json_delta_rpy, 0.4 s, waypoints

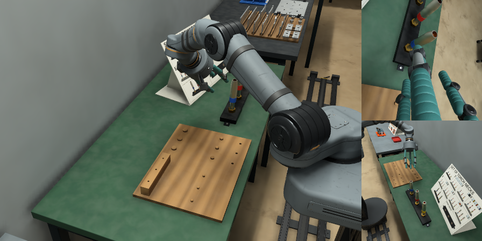R 476 -351 219, -25 -67 -70, -27 -65 71, 60. Base. Camera 162 820 892, 30 -76 -58, -93 -36 0

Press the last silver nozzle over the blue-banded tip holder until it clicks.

{"done": true}
